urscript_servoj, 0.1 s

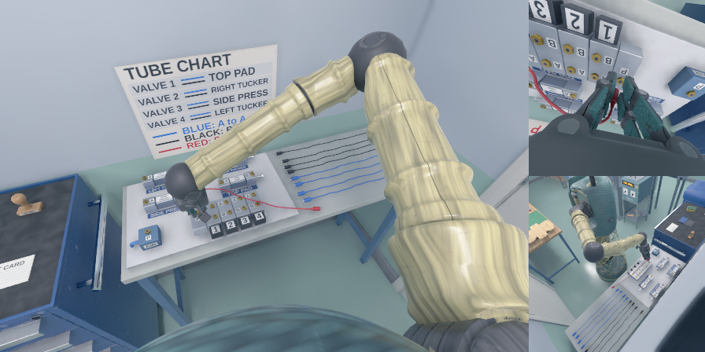R joints 101 24 61 121 -117 -67 103, 638 31 116, 37 1 -93, -3 100 -1, 14. Torso joints 767. Base. Head -18 47. Camera 126 -25 765, 65 -21 -73, -31 -95 0
servoj([1.7673, 0.4148, 1.0692, 2.1038, -2.0383, -1.1781, 1.7940])
rq_move(224)
set_torso([0.767])
set_base([0.000, 0.000, 0.0000])
set_head([-0.3139, 0.8204])

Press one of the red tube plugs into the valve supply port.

rq_move(255)
